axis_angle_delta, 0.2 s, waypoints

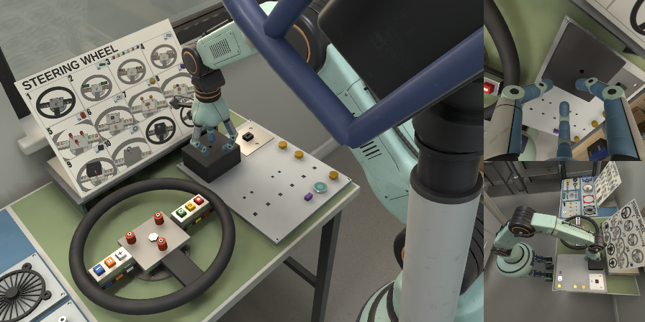R 557 -76 99, 0 1 -100, -9 -100 -1, 42, tips 0 -29 147, 25 14 147, -25 15 146. Base. Camera -84 494 823, 51 -53 -68, -75 -66 -5

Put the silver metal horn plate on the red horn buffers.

position: 0.8 -4.1 0.1; rotation: -0.90 -0.43 0.00 0.3; gripper: 4.2; thumb: 0.0 0.0 0.0; index: 0.0 0.1 0.0; middle: 0.0 0.0 0.0
base: 0.0 0.0 0.0
